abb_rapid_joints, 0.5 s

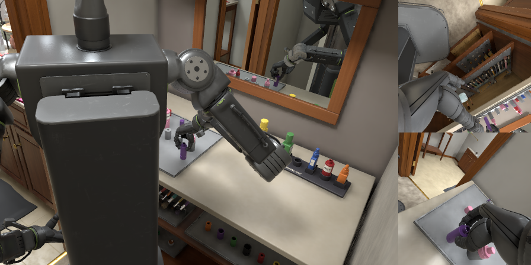R joints -32 39 10 124 61 -60 -38, 317 -278 897, 0 0 -100, 69 72 0, 18, tips 13 23 104, 20 54 105, 5 53 105, -8 34 54, -18 33 49. L joints -54 7 2 97 107 -49 55, 146 114 815, 64 -73 22, -5 25 97, 81, tips 13 10 103, 18 -89 104, 3 -90 105, -11 -90 102, -24 -88 86. Torso joints 847. Base. Camera -620 -2 1621, 78 -28 -56, -28 -96 8
T_ROB_R: MoveAbsJ [-31.7,39.5,10.0,123.5,60.6,-59.9,-38.4], vmax, fine, tool0;
T_ROB_R: g_MoveTo 17.7;
T_ROB_R: Set_thumb [12.8,23.2,104.2];
T_ROB_R: Set_index [19.8,53.8,105.2];
T_ROB_R: Set_middle [5.3,53.3,104.9];
T_ROB_R: Set_ring [-8.4,33.8,54.1];
T_ROB_R: Set_little [-18.1,33.1,48.7];
T_ROB_L: MoveAbsJ [-54.0,7.1,2.2,96.8,106.7,-49.4,55.3], vmax, fine, tool0;
T_ROB_L: g_MoveTo 80.6;
T_ROB_L: Set_thumb [12.7,10.3,103.3];
T_ROB_L: Set_index [17.7,-89.0,104.3];
T_ROB_L: Set_middle [3.3,-89.5,105.3];
T_ROB_L: Set_ring [-10.5,-90.1,102.1];
T_ROB_L: Set_little [-23.6,-87.9,85.7];
Set_torso [847.0];
Set_base [0.0,0.0,0.0];

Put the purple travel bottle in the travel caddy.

T_ROB_R: MoveAbsJ [-45.7,37.2,37.5,124.0,71.9,-61.8,-36.7], vmax, fine, tool0;
T_ROB_R: g_MoveTo 2.1;
T_ROB_R: Set_thumb [13.5,36.2,100.7];
T_ROB_R: Set_index [19.0,47.4,103.1];
T_ROB_R: Set_middle [5.3,46.3,102.9];
T_ROB_R: Set_ring [-8.4,33.8,51.0];
T_ROB_R: Set_little [-17.4,33.1,44.8];
